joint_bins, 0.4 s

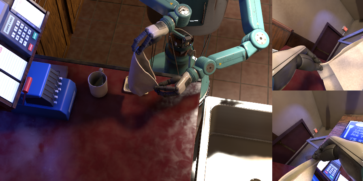R joints 130 7 -110 80 37 -107 96, 619 -145 337, 61 -55 -57, 42 -38 82, 0, tips 12 49 123, 21 44 123, 4 59 125. L joints 75 20 -68 79 33 -16 109, 650 -62 150, 16 -96 -21, -98 -13 -18, 0, tips 15 -41 126, 22 -53 127, 4 -51 126. Torso joints 352. Camera 1523 4 1612, -50 -9 -86, -17 99 0

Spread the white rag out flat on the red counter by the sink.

135 164 133 180 117 162 131 1 128 128 128 128 128 128 128 128 128 142 158 126 170 112 94 110 0 128 128 128 128 128 128 128 128 128 128
